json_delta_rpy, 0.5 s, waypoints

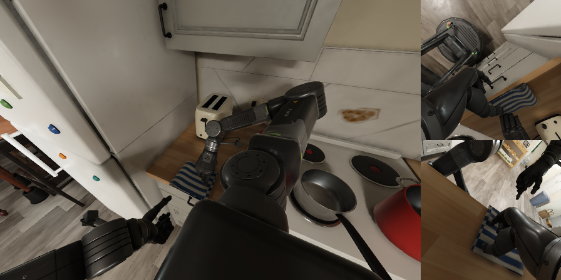R 172 -399 19, 0 -2 -100, 0 100 -2, 31, tips 15 15 124, 15 80 126, 6 44 74, -10 40 66, -21 39 59. L 236 -202 74, 1 -93 -37, 0 -37 93, 39, tips 15 -10 125, 15 -84 125, 6 -44 74, -10 -40 66, -21 -39 60. Camera 24 -80 559, 31 -68 -67, -91 -41 0

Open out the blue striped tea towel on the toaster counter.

{"right": {"position": {"x": 8.8, "y": 9.6, "z": -1.9}, "rotation": {"roll": -0.5, "pitch": -0.1, "yaw": -0.1}, "grip": 0.37, "thumb": {"thumb_x": 0.2, "thumb_y": -2.0, "thumb_z": 0.2}, "index": {"index_x": -0.6, "index_y": 5.5, "index_z": 0.0}, "middle": {"middle_x": 0.0, "middle_y": 0.1, "middle_z": 0.0}, "ring": {"ring_x": -0.1, "ring_y": 0.1, "ring_z": -0.3}, "little": {"little_x": 0.2, "little_y": 0.0, "little_z": -0.1}}, "left": {"position": {"x": 0.6, "y": -0.1, "z": -0.1}, "thumb": {"thumb_x": 0.0, "thumb_y": 0.1, "thumb_z": 0.0}, "middle": {"middle_x": -0.2, "middle_y": 0.0, "middle_z": 0.5}, "ring": {"ring_x": -0.8, "ring_y": -0.1, "ring_z": 0.1}, "little": {"little_x": 0.4, "little_y": 0.0, "little_z": -0.7}}}
